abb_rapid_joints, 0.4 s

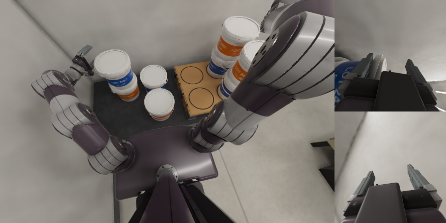R joints 41 -2 4 109 0 -59 86, 426 -500 851, 61 -51 61, 42 -45 -79, 94. L joints 31 59 14 61 -71 -70 122, 695 333 396, 84 -53 -2, -8 -16 98, 94. Torso joints 547. Base. Camera 1 -11 899, 39 -8 -92, -19 -98 0
T_ROB_R: MoveAbsJ [40.7,-1.5,4.3,109.2,-0.3,-59.4,86.4], vmax, fine, tool0;
T_ROB_R: g_MoveTo 94.0;
T_ROB_L: MoveAbsJ [30.6,58.9,14.1,60.9,-71.2,-70.2,122.4], vmax, fine, tool0;
T_ROB_L: g_MoveTo 94.0;
Set_torso [546.9];
Set_base [0.0,0.0,0.0];

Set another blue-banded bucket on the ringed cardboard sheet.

T_ROB_L: MoveAbsJ [30.7,52.7,16.3,63.6,-72.9,-73.2,106.7], vmax, fine, tool0;
Set_base [0.1,0.0,0.0];
